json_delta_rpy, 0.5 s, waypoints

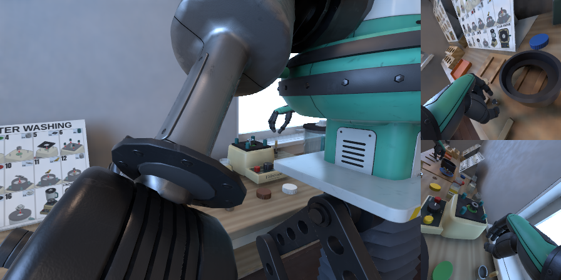R 539 -271 150, 12 24 -96, 42 87 26, 10, tips 15 35 124, 21 59 125, 4 60 125, -12 60 122, -27 62 109. L 274 449 27, -1 0 -100, -44 -90 0, 18, tips 15 -24 124, 15 -69 125, 6 -43 74, -10 -40 66, -21 -39 59. Base. Camera -214 372 343, 90 -36 -24, -38 -92 -3

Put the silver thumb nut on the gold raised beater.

{"right": {"thumb": {"thumb_x": -0.1, "thumb_y": 0.0, "thumb_z": 0.0}, "index": {"index_x": 0.0, "index_y": 0.1, "index_z": -0.2}, "middle": {"middle_x": 0.0, "middle_y": -0.1, "middle_z": -0.3}, "ring": {"ring_x": 0.0, "ring_y": -0.1, "ring_z": 0.0}, "little": {"little_x": -0.1, "little_y": -0.1, "little_z": 0.0}}, "left": {"position": {"x": 0.8, "y": -3.2, "z": -5.2}, "grip": 0.12, "thumb": {"thumb_x": -0.4, "thumb_y": -3.1, "thumb_z": -0.4}, "index": {"index_x": -0.4, "index_y": 2.5, "index_z": -0.4}, "middle": {"middle_x": -0.2, "middle_y": 0.1, "middle_z": -0.1}, "ring": {"ring_x": 0.0, "ring_y": 0.0, "ring_z": 0.8}, "little": {"little_x": 0.2, "little_y": 0.0, "little_z": 0.6}}}
